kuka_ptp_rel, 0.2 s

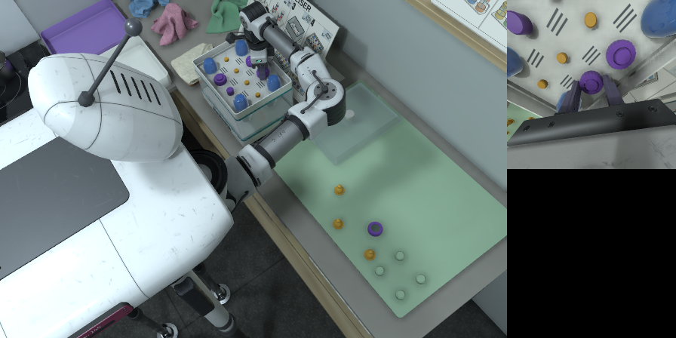R joints 1 94 -91 91 94 -89 125, 635 392 171, 1 1 -100, 56 83 1, 41. Torso joints 661. Base. Camera 175 -487 1261, 19 47 -86, 83 -55 -12

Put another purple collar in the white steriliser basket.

PTP_REL {A1 -0.07, A2 -0.01, A3 -0.03, A4 0.01, A5 -0.06, A6 -0.03, A7 0.07}
GRIP(55.5)
